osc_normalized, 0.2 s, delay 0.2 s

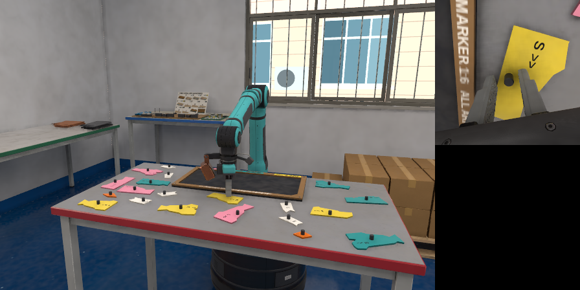R 684 0 23, 0 0 -100, 94 34 0, 28. Base. Camera 1852 340 477, -93 -31 -21, -31 95 0

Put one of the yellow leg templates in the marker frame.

[0.000, 0.000, 0.000, 0.000, 0.000, 0.000, 0.48, 0.000, 0.000, 0.000]
